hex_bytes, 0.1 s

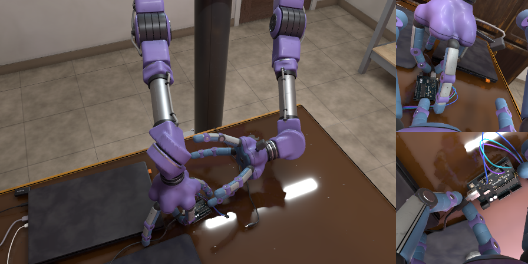R -48 884 504, 5 100 -3, 66 -6 -75, 5, tips 0 -13 178, 116 0 177, 1 12 178, -116 0 177. L 29 789 588, -94 8 -35, -20 -92 33, 195, tips 0 110 179, 110 0 179, -2 -109 179, -110 0 179. Camera 904, 0 73 69, 100 -1 0

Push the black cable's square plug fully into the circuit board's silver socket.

8008008007FF7FF80EFFF8008008008008008008008008008008008008137F87FA80A8098020008008008008008008008137F4800800800800
